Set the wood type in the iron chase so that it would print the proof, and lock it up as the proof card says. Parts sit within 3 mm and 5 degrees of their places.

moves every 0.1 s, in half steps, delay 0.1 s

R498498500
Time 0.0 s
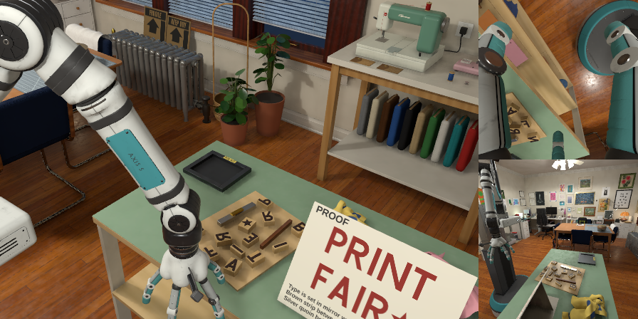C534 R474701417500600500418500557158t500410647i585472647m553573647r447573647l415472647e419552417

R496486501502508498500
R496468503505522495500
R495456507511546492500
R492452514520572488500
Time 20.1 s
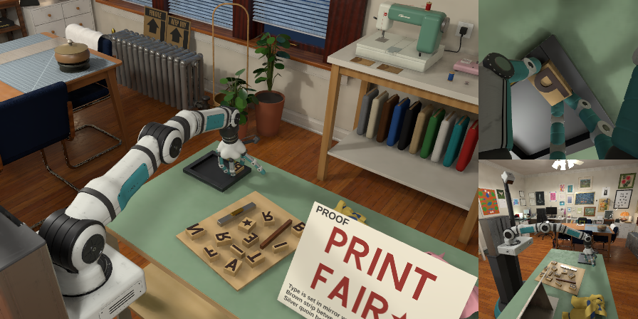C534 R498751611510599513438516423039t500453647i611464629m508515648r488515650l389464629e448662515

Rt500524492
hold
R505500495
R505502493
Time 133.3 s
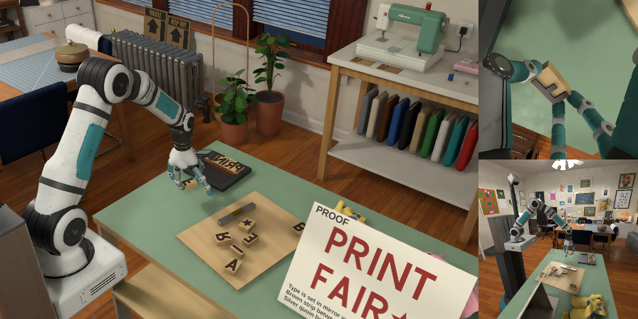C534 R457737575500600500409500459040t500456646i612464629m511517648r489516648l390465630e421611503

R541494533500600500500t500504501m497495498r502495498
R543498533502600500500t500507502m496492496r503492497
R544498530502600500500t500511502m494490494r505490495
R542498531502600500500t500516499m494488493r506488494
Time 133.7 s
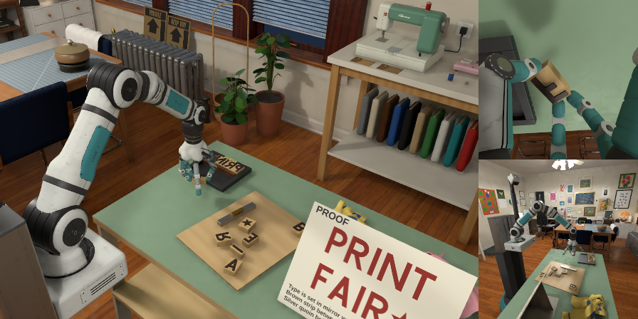C534 R467737583500600500406500533039t500454649i612464629m510515647r489515648l390465630e426617508

R541498533502600500500t500521495m494487493r506487493
R543498535502600498500t500521493m496487494r505486493
R543498533502600498500
R542498531502600500500
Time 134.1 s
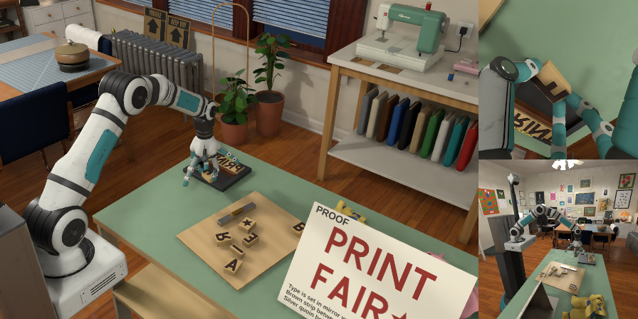C534 R476737591501600500455501589038t500455649i612464629m509515647r490515648l390465630e430625512

R542502531502600500500
R542510531502600500500
R543518533502600500500
R543522533502596500500
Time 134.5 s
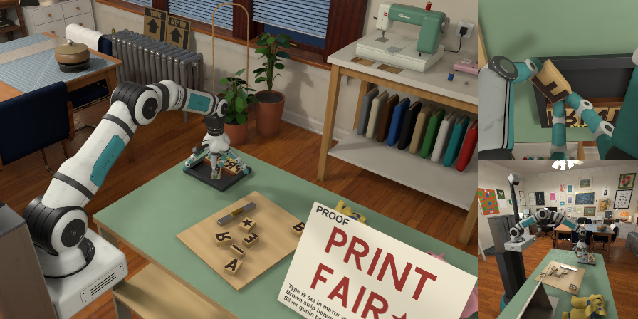C534 R485739598501600500529500596038t500455649i612464629m509515647r490515648l390465630e435636518

R533520524502574500500
R519512513502546500500
R507504505502520500500
hold
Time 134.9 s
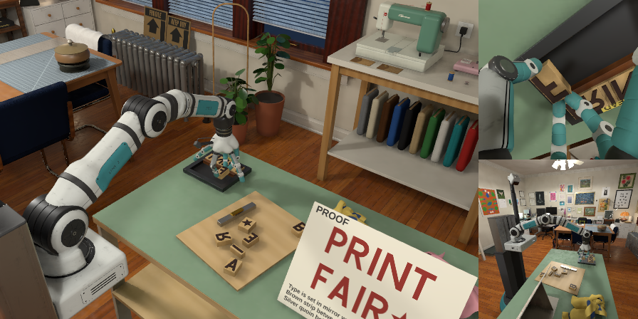C534 R490742602501600500563499578038t500455649i612464629m509515647r490515648l390465630e438645521

hold
R503506495497502507500
R508516497494504511500
R506522497496502509500
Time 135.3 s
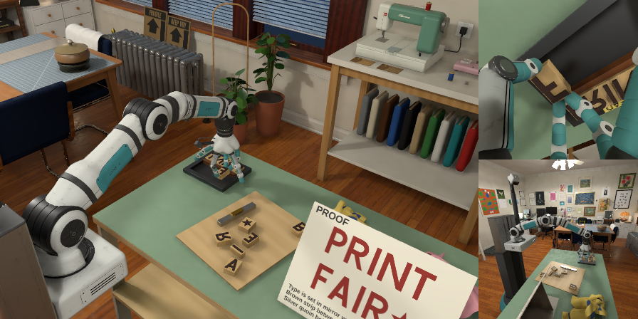C534 R490744602497600497564504577038t500455649i612464629m509515647r490515648l390465630e440650522

R499522496
R499518494
R501516492500500500500
R504510489
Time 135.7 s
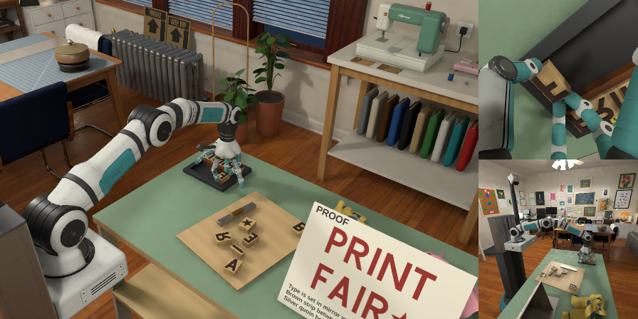C534 R490749602495600497564506577038t500455649i612464629m509515647r490515648l390465630e441653522

R504506491
R501502494
hold
R499500496t500508495m501497499r500496498
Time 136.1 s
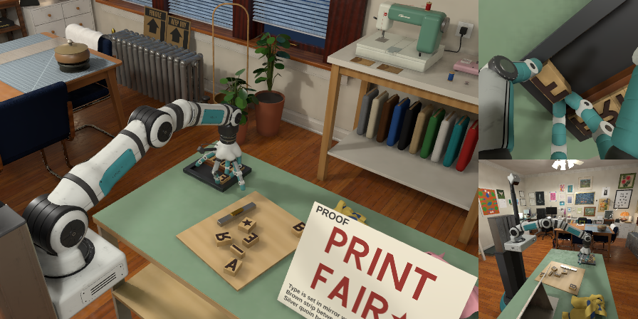C534 R491750601495600497564506576038t500455649i612464629m509515647r491515648l390465630e441653522

Rm502495499r499494498
Rt500494498m506504500r495503500l499499499
Rt500486499r494504500
Rt500479500m505505500r494504500
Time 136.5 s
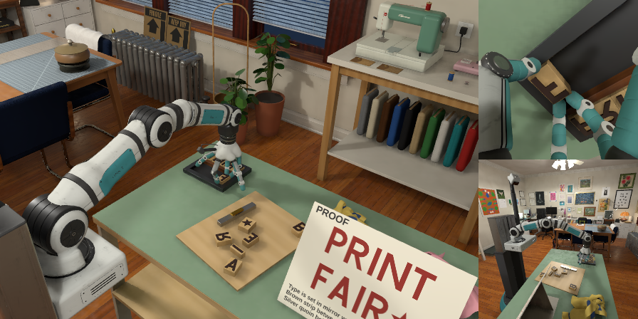C534 R491750601496600497564506577045t500449647i612464629m513517647r490516646l390464630e441653522

Rt500487501m503507500r494505500
Rt500500502m500504500r492507502
Rt500508501m499502500r491510504
Rr493507504
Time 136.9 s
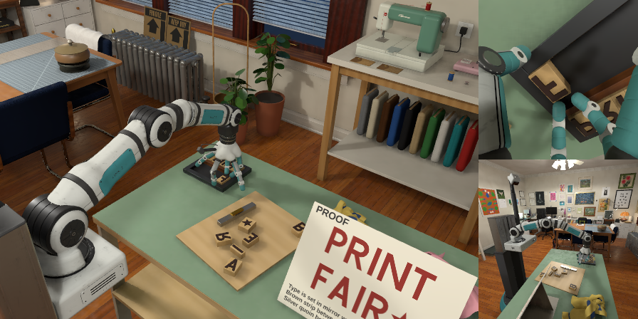C534 R491750601495600497564506577057t500440648i612464629m515522647r487519645l390464630e441653522

Rt500504500m499499500r496505503
Rr498503503
Rr500501502
Rr501499502
hold
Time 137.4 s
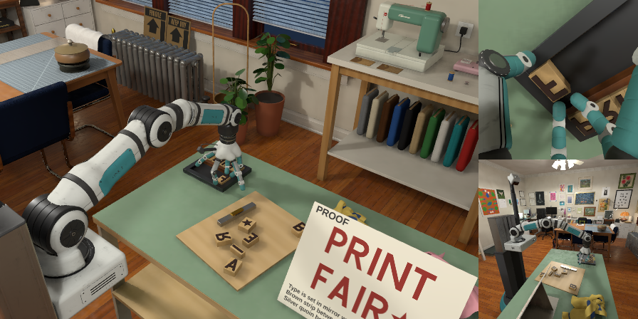C534 R491750601496600497564505577053t500444648i612464629m514522647r489518646l390464630e441653522

Rr499501502
R499498496r496504503
R497488494r493506504
R497474492r490509504
R499458492r490507502
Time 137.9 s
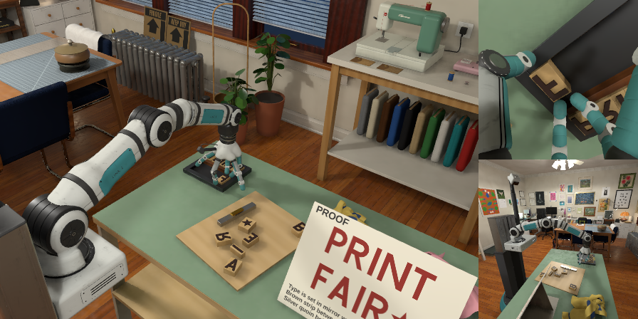C534 R491749600495600496564506577055t500444648i612464629m514522647r487521649l390464630e441651521

R501450492t500502500m501500500r497502499
R503456481t500503499r501498498
R504468465500498500500t500504499r504497497
R506482432500496500500m501500500r503497498
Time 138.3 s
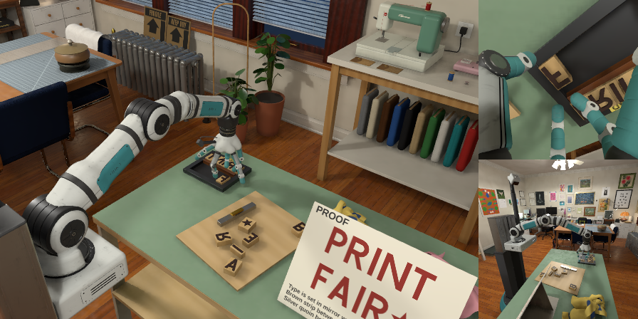C534 R491740597496600497564505577057t500446648i612464629m514521647r482524649l390464630e440642518

R507492405502494500500r502498498
R507496383502494500500
R507498371500494498500
R508498364500494498500
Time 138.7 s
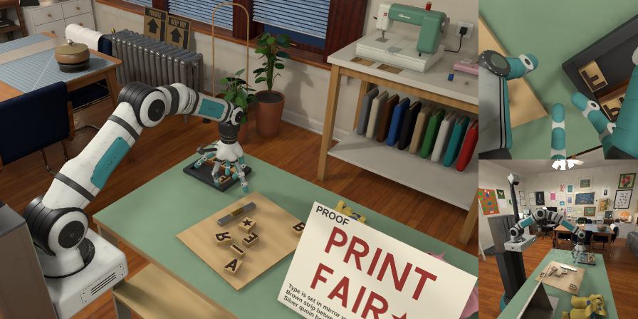C534 R493738576496600498561504579054t500448647i612464629m515521647r485521647l389464630e439624505

R510496364500492500500
R512494368500492500500
R513496372500492498500
R513498372500494498500
